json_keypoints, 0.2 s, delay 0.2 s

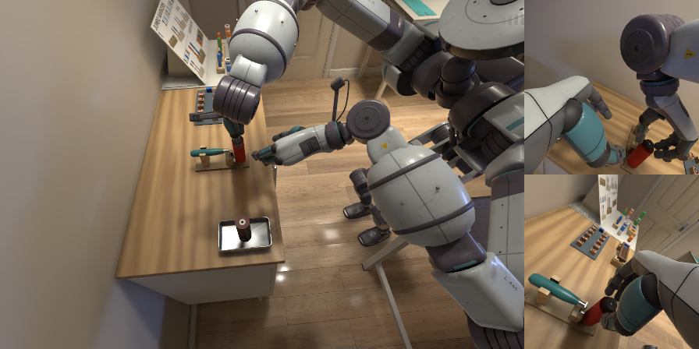R 786 -103 1011, -1 1 -100, -21 -98 -1, 33, tips 21 31 154, 34 85 155, 9 84 154. L 728 23 1077, 35 -68 -65, -89 -46 0, 36, tips 21 -19 153, 21 -97 155, 9 -54 93. Base. Camera 856 422 1556, -15 -55 -82, -96 29 -2
{"right": {"points": [787.4, -103.8, 1130.7, 792.1, -77.0, 1010.9, 780.8, -128.7, 1010.5], "thumb": [20.8, 31.2, 153.5], "index": [33.7, 84.6, 155.0], "middle": [8.9, 84.4, 154.4]}, "left": {"points": [685.9, 104.5, 1154.8, 703.0, 10.2, 1077.3, 752.9, 35.9, 1077.3], "thumb": [21.3, -19.0, 153.0], "index": [21.2, -96.7, 154.7], "middle": [8.6, -54.2, 92.7]}, "base": [0.0, 0.0, 0.000]}

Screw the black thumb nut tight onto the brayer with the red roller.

{"right": {"points": [784.8, -103.5, 1131.1, 768.1, -82.1, 1011.3, 800.5, -123.4, 1010.9], "thumb": [20.9, 31.3, 153.5], "index": [33.7, 84.6, 154.9], "middle": [8.9, 85.2, 154.4]}, "left": {"points": [685.6, 104.0, 1154.8, 702.7, 9.7, 1077.2, 752.7, 35.5, 1077.3], "thumb": [21.2, -19.2, 153.0], "index": [20.6, -96.0, 154.7], "middle": [8.6, -54.1, 92.0]}, "base": [0.0, 0.1, 0.000]}
